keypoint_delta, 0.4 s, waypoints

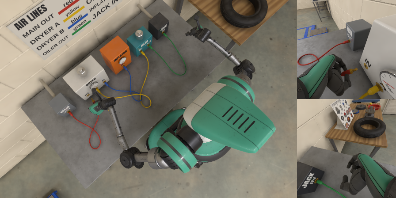R 275 1185 753, -58 78 26, 69 29 66, 13, tips 17 27 106, 17 67 108, 6 43 74, -10 40 66, -21 39 59. L -337 1294 296, -18 86 48, 75 -19 63, 2, tips 17 -34 106, 19 -57 108, 7 -45 63, -10 -42 56, -22 -42 51. Base. Camera 1347, 1 97 24, 100 -1 0

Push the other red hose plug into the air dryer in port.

R500499500503502502497499496t500500500i500500500m500500500r500500500l500500500 L487520520493503491501502494t503477485i505523484m500501501r500501500l500500500 B500500500
